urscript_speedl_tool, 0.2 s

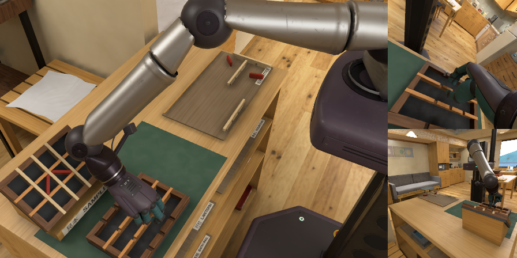R -101 760 443, 10 99 1, 83 -8 -55, 19, tips 15 30 124, 24 64 126, 7 63 125, -10 40 66, -21 39 60. Base. Camera 810, 0 73 69, 100 0 0

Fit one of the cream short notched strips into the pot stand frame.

speedl(in_tool([0.029, 0.002, -0.049, 0.00, 0.00, 0.00]), a=5)
rq_move(205)
set_thumb([0.000, 0.000, 0.000])
set_index([0.000, 0.000, 0.000])
set_middle([0.000, 0.005, 0.000])
set_ring([0.000, 0.000, 0.000])
set_little([0.000, 0.000, 0.000])
set_base([0.000, 0.000, 0.00])
